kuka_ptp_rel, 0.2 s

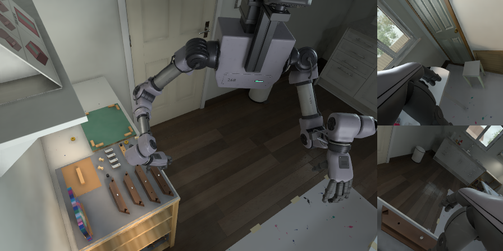R joints -13 43 107 78 -102 -105, 260 -377 124, -2 3 -100, -50 86 3, 96, tips 15 -10 123, 26 103 125, 5 104 125, -11 40 66, -27 37 60. L joints 35 16 118 -162 115 -172, 520 208 436, 0 0 -100, -100 0 0, 96, tips 15 12 123, 26 -105 124, 5 -106 125, -16 -106 122, -40 -102 103. Torso joints 709. Base. Camera 911 -323 1142, -67 8 -73, 3 100 8

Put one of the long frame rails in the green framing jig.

R: PTP_REL {A1 1.26, A2 -3.68, A3 -4.48, A4 -3.72, A5 -0.69, A6 -4.00}
R: GRIP(82.5)
R: SET_thumb({thumb_x 0.1, thumb_y 6.2, thumb_z 0.5})
R: SET_index({index_x -1.2, index_y -7.1, index_z 0.5})
R: SET_middle({middle_x 0.0, middle_y -6.8, middle_z 0.0})
